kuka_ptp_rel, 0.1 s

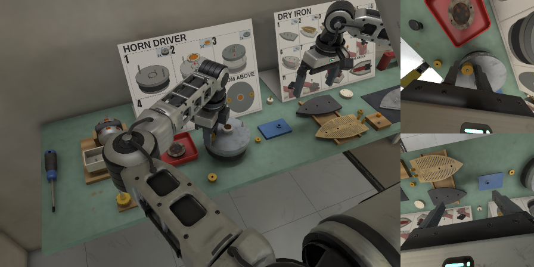R joints 91 48 -86 90 -90 95 -138, 490 -256 157, 0 0 -100, 0 100 0, 110. L joints 84 20 -90 77 85 -87 -81, 507 71 81, 0 0 -100, 66 -75 0, 36. Torso joints 384. Base. Camera 37 322 677, 61 -28 -74, -43 -90 -1

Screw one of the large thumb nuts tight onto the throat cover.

R: PTP_REL {A1 0.55, A2 -0.05, A3 0.23, A4 -0.10, A5 0.36, A6 0.63, A7 -0.01}
L: PTP_REL {A1 1.09, A2 0.08, A3 -0.78, A4 0.35, A5 1.00, A6 0.16, A7 13.16}
SET_torso({t1 -5.4})
